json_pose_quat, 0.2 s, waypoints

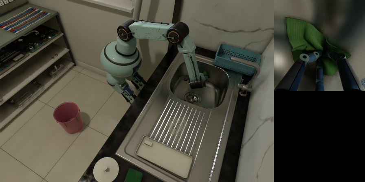R 509 128 714, 0 85 -53, 17 52 83, 6, tips 0 0 146, 8 13 147, -14 10 141. Base. Camera 543 -959 1714, -31 56 -77, 88 47 -1
{"arm": {"position": [0.509, 0.128, 0.714], "rotation": [0.043, -0.076, -0.872, -0.482], "gripper": 0.006, "thumb": [0.000, 0.000, 0.146], "index": [0.008, 0.013, 0.147], "middle": [-0.014, 0.010, 0.141]}, "base": [0.000, 0.000, 0.000]}

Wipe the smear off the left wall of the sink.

{"arm": {"position": [0.540, 0.129, 0.714], "rotation": [0.041, -0.078, -0.872, -0.482], "gripper": 0.014, "thumb": [0.000, 0.023, 0.130], "index": [-0.019, -0.011, 0.123], "middle": [0.000, 0.000, 0.132]}}
